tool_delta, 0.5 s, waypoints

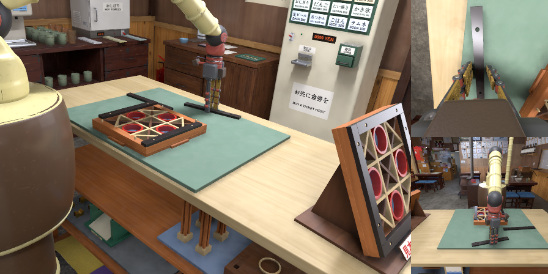R 59 472 1320, 1 100 0, -45 0 -89, 38. Base. Camera 507, 4 42 91, 100 -8 0

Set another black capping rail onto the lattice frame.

R500500500500500500477
